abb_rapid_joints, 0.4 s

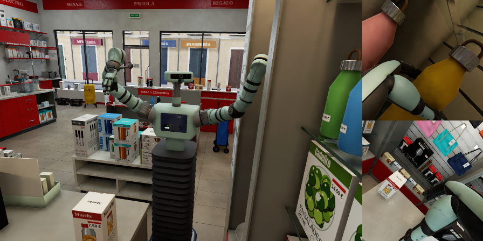R joints 128 69 -76 76 140 -120 78, 456 -239 623, 0 0 -100, 100 0 0, 81, tips 13 -10 103, 18 89 104, 3 89 105. L joints 97 56 8 51 -44 -104 145, 326 670 795, 25 97 0, 97 -25 0, 81, tips 13 10 103, 18 -89 104, 3 -90 105. Torso joints 459. Camera 1452 300 788, -95 -17 -27, -19 98 3
T_ROB_R: MoveAbsJ [127.5,68.9,-75.7,76.4,140.0,-120.3,78.2], vmax, fine, tool0;
T_ROB_R: g_MoveTo 80.6;
T_ROB_R: Set_thumb [12.6,-10.3,103.3];
T_ROB_R: Set_index [17.8,89.0,104.3];
T_ROB_R: Set_middle [3.4,89.5,105.3];
T_ROB_L: MoveAbsJ [97.0,55.6,7.9,51.4,-43.8,-104.0,144.7], vmax, fine, tool0;
T_ROB_L: g_MoveTo 80.6;
T_ROB_L: Set_thumb [12.7,10.3,103.3];
T_ROB_L: Set_index [17.8,-89.0,104.3];
T_ROB_L: Set_middle [3.4,-89.5,105.3];
Set_torso [458.7];

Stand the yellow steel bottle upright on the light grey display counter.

T_ROB_R: MoveAbsJ [127.5,68.8,-75.7,76.4,140.0,-120.3,78.2], vmax, fine, tool0;
T_ROB_L: MoveAbsJ [98.2,56.4,7.4,48.2,-44.2,-102.2,145.8], vmax, fine, tool0;
T_ROB_L: g_MoveTo 63.0;
T_ROB_L: Set_thumb [12.8,-2.7,104.3];
T_ROB_L: Set_index [17.8,-75.8,105.3];
T_ROB_L: Set_middle [3.4,-75.7,105.2];
